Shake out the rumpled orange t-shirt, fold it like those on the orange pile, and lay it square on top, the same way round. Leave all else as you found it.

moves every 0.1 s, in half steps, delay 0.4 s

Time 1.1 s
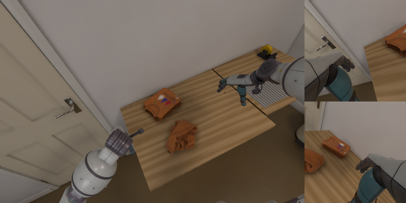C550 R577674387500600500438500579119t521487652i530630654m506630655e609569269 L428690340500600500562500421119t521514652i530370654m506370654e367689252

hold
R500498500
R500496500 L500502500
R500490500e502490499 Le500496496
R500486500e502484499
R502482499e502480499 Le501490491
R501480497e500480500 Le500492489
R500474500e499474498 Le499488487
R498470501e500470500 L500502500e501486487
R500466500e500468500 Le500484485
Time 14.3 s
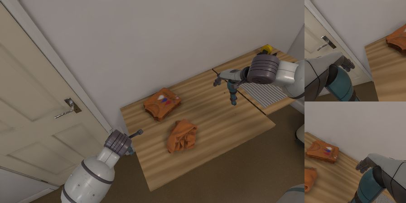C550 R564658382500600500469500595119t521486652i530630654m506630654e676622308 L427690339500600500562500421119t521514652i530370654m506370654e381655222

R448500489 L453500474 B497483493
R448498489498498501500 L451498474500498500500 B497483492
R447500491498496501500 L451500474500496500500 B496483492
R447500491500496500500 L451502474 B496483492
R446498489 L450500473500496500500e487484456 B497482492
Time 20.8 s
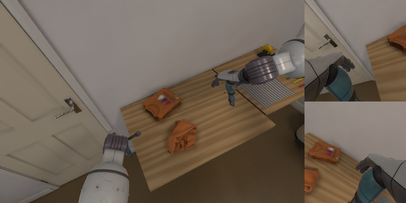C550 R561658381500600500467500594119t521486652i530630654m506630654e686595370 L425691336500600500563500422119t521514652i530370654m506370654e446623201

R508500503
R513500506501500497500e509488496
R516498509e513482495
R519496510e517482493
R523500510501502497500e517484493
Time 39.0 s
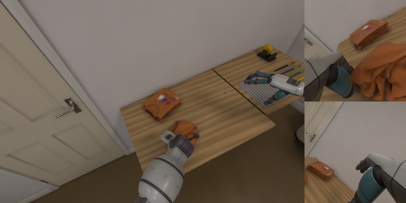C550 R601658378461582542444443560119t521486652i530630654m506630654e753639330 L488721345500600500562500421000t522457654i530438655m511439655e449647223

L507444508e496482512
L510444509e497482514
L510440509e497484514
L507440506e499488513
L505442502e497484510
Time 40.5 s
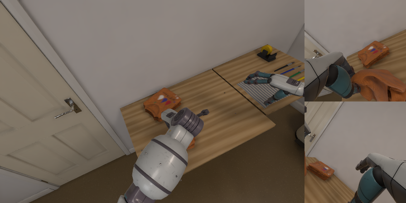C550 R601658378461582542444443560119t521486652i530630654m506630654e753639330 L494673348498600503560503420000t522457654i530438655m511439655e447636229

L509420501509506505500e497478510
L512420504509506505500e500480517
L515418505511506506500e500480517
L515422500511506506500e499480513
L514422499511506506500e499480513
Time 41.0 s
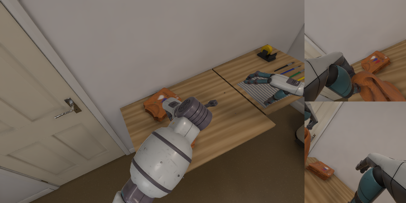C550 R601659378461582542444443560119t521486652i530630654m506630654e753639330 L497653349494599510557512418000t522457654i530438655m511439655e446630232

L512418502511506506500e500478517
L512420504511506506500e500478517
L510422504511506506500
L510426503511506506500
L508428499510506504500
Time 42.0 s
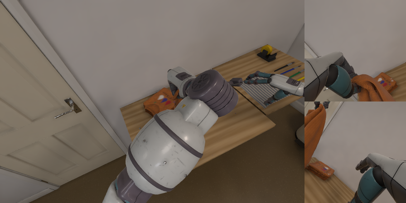C550 R601658378461582542444443560119t521486652i530630654m506630654e753639330 L503611351485594530545534417000t522457654i530437655m511439655e446619240

L509448501509504505500e503482512
L504454500509504505500
L504462500508504503500
L504464500507504501500
L503472501505504502500
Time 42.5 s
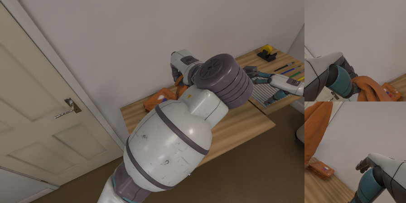C550 R601658378461582542444443560119t521486652i530630654m506630654e753639330 L506594351482590539538543418000t522457654i530437655m511439655e447614244

L503476501503502503500
L503480501503502501500
L502488499503500501500
hold
hold
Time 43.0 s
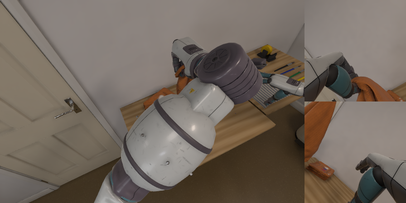C550 R601658378461582542444443560119t521486652i530630654m506630654e753639330 L506585352481587545534549420000t522457654i530437655m511439655e447611246

hold
hold
hold
hold
hold
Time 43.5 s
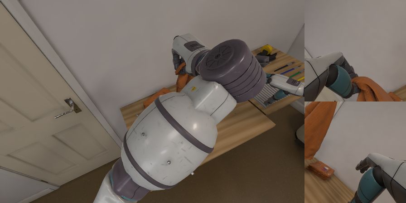C550 R601658378461582542444443560119t521486652i530630654m506630654e753639330 L507583352480587546534550420000t522457654i530437655m511439655e447610247

hold
hold
hold
hold
hold
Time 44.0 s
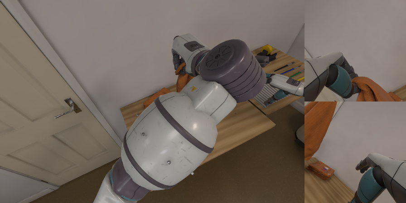C550 R601658378461582542444443560119t521486652i530630654m506630654e753639330 L507583352480587546534550420000t522457654i530437655m511439655e447610247

hold
hold
R496498501499498503500t500502501i500498501m500498500 L501504502500504500500
R493496505495498504500t500505501i500495501m500494500 L501508502500508500500
R490496506491498504500t500508501i500492501m500491500 L501512502500510500500
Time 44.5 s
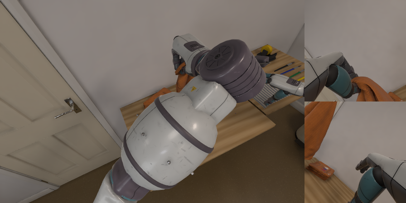C550 R601658378461582542444443560119t521486652i530630654m506630654e753639330 L507583352480587546534550420000t522457654i530437655m511439655e447610247

R486494508487498505500t500510501i500490500m500490500 L501514504500512500500
R485492510485496506500t500511500i500490500m500489500 L502518506497516499500
R484490513483496507500t500511500i500490500m500489500 L500520504497518499500
R481490512482496509500t500511500i500490500m500489500 L500520504500520500500
R478488511482496509500t500503500i500498500m500499500 L500524504500522500500
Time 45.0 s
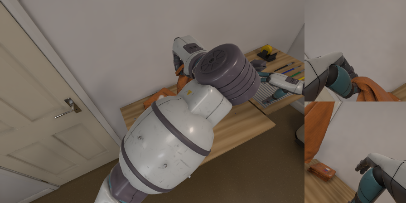C550 R600658378459583537444445562110t522493653i530622655m506623654e752639331 L507585352482587547530550419000t522457654i530437655m511439655e447611245

R477486513480494508500t500515500i500491500m500495500 L498526505499524498500
R476486516478494509500t500501500i500499500m500498500 L499528507499524498500
R473486519477494512500t500503500i500496500m500495500 L499530509497526499500
R473486519477494512500t500506500i500495500m500496500 L502530510497528499500
R471486518475494512500t500499500i500499500m500498500 L503530512497528499500e495510465
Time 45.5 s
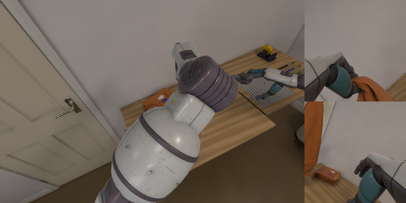C550 R594655381452585522446451568084t522507653i530610655m506611654e749638334 L508591354490587548515549414000t523457654i530437655m511439655e445615237

R471486518475494512500e477492524 L500532511500528500500e500506468
R471488518475494512500 L499532509500530500500
R471486520475494512500t500498500 L499530509497530499500
R470492521474494510500 L500532511497530499500
R468488523474494510500 L499530513497530499500
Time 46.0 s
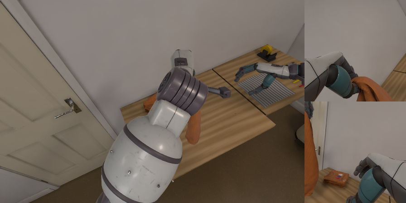C550 R586652384443582500446462575070t522514654i530604655m506605654e744637340 L509599356502588547493547412000t523457654i530437655m511439655e445619228

R470488521475494512500 L499532513499528498500
R470488521475494512500 L501532513499528498500
R470490516475496512500 L501532513497528499500
R470488516477496512500 L501530513498526501500
R474492515477496512500 L500530511498526501500
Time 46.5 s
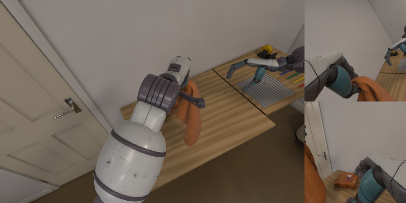C550 R578648389436574478444475579075t521510654i530605655m506606654e737637346 L509607359513589543470545416000t523457654i530437655m511440655e444622224

R474492515478494511500 L501526508497524499500
R475494514480496508500 L501524508496522500500
R477494513481496507500 L501522508498522501500
R481494512481496507500 L500522506498520501500
R484494509484496509500e480510508 L502520506497518499500e505510517
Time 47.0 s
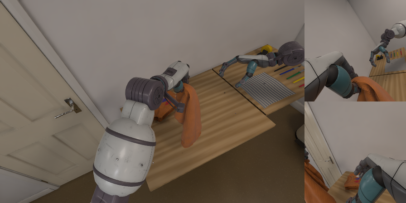C550 R570645392431560459442488581075t521510654i530605655m506606654e728640351 L509615362523590538451544425000t523457654i530437655m511440654e445627228

R486492508488498507500e483506507 L501516504497514499500
R488494509490498506500 L501512504498512501500
R490498506491498504500 L501512504498510501500
R491498506 L500508504
R496500501498500501500 L499504503500504500500
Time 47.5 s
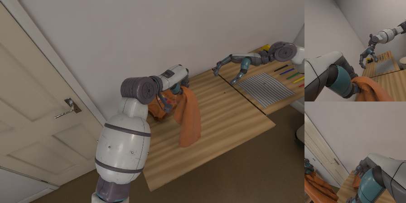C550 R564642395429547448439497579075t521510654i530605655m506606654e721645354 L510621363529590531438543434000t523457654i530437655m511440654e446632234

R499500498498500501500
hold
hold
hold
L500500500
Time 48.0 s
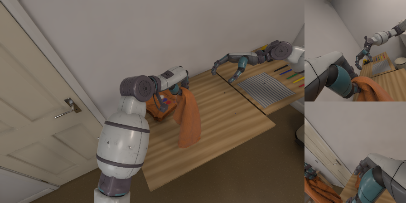C550 R562641396429542444438500579075t521510654i530605655m506606654e718646355 L510623364531590529434543438000t524457654i530437655m511440654e447633237

hold
hold
hold
hold
hold
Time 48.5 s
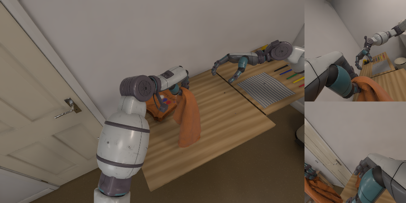C550 R562641396428542444438500579075t521510654i530605655m506606654e718646355 L510623364531591529434543438000t524457654i530437655m511440654e447634237

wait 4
Rt500499500
R495500498500496500500t500503500i500497500m500496500 L501500497500502500500
R490502497498492501500t500506500i500493500m500493500 L501500497500506500500
R485504495496490501500t500510500i500490500m500490500 L503498497500510500500
R481504495496488501500t500511500i500489500m500489500 L505498496500512500500
R478504494497484503500t500510500i500495500m500495500 L506500493498514501500
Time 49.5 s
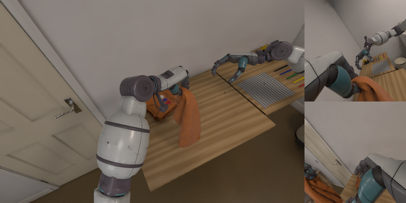C550 R562641396429542444438500579075t521510654i530605655m506606654e718646355 L510623364531591529434543438000t524457654i530437655m511440654e447633237

R478504494495480504500t500503500i500495500m500495500 L507500491498514501500
R475502491494478502500t500502500i500496500m500497500 L509500490500516500500
R472500490494478502500i500497500m500499500 L510500492500520500500
R470504489494476502500t500510498i500493499m500497499 L512502491499522498500
R467506487493474503500t500502500i500499500m500499500 L512500491497522499500
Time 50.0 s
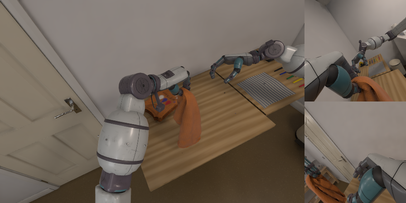C550 R558642394435539435429501571050t522523654i530593655m506593655e711650357 L511623362533591525428542445000t524457654i530437655m511440654e448635239

R466504486493474503500t500501500i500501500e433508516 L511500489498522501500
R463504483493474503500e431504517 L514500488500522500500
R464504484493472503500 L513500488500522500500
R462506485493472503500 L511502489498524501500
R461504490493472503500 L509498490498524501500e507498529
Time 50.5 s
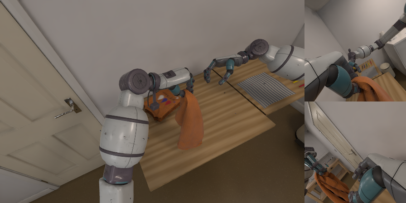C550 R551643390450533420416503553040t522528653i530587654m506590654e696656361 L514623359538591519419542459000t524457654i530437655m511440654e449637245

R463506489493472503500 L509500490498522501500
R467504487494474502500 L511498489500522500500
R471502486494476502500 L511498489500522500500
R471504486494476502500 L512498491500520500500
R471506486494476502500 L512500493498518501500
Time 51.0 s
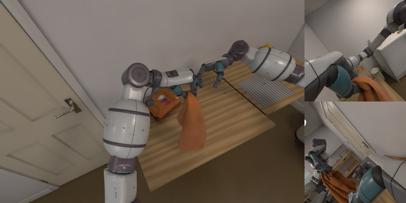C550 R542644386471526408405503530043t522526653i530590655m506590654e675657364 L517623356541591511412542477000t524457654i530437655m511440654e451638252

R471506488494478502500 L509500494498516501500
R474506489494482502500e439484499 L507500495500516500500
R478504489496484501500 L509500494500514500500
R481498490499486503500 L509500496498512501500
R486502493498490501500 L507500497498510501500
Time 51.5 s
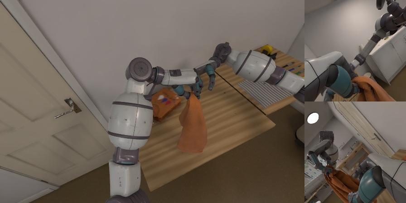C550 R535645382492521402400501509043t522526653i530590655m506590654e655656365 L520623353542591504410542493000t524457654i530437655m510441654e454639259

R490502496498492501500 L504498499
L502498499500502500500
hold
R500498500
hold
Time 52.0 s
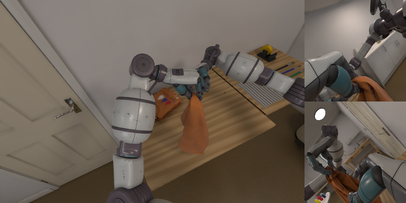C550 R531645380504517402400500496043t522526653i530590655m506590654e642653364 L522623352542591499409542503000t524457654i530437655m510441654e456640264

hold
hold
hold
hold
hold
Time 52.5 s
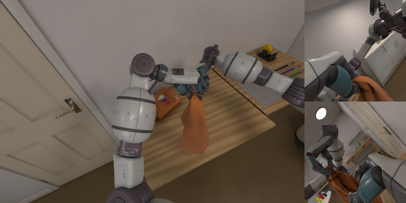C550 R530645379505517402400500495043t522526653i530590655m506590654e640652364 L523623352542591499409542503000t524457654i530437655m510441654e456640264

hold
R501502493
R503504481
R503508471
R502510462
R504512455
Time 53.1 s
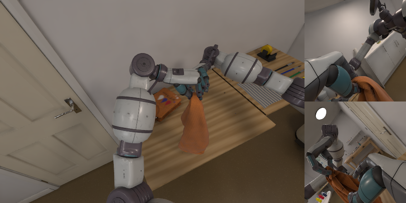C550 R530645379505517402400500495043t522526653i530590655m506590654e640652364 L523623352542591499409542503000t524457654i530437655m510441654e456640264

R506512450e535526495
R505512448e535526495
R503510447e529526493
R501512448e527528491
R501510450e525524492
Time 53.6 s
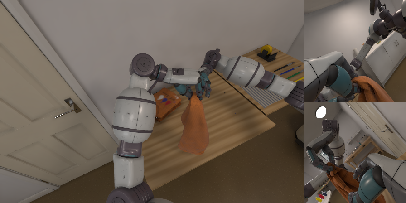C550 R531647371505517402400500495043t522526653i530590655m506590654e645658363 L522623352542591499409542503000t524457654i530437655m510441654e456640264

R504512455
R504510462
R501508471
R501506480
hold
